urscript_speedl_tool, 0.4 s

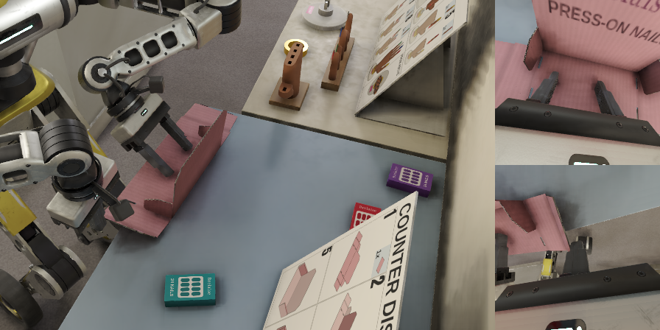R -227 702 522, -1 99 16, -40 14 -91, 0. L -118 736 705, 65 70 -28, -40 0 -92, 66. Base. Camera 753, 2 73 68, 100 -3 0

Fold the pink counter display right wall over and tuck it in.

speedl(in_tool([-0.001, -0.043, -0.016, -0.29, 0.01, 0.02]), a=5) # right
rq_move(254) # right
speedl(in_tool([0.000, 0.000, 0.000, 0.00, 0.00, 0.00]), a=5) # left
rq_move(102) # left
set_base([0.000, 0.000, 0.000])
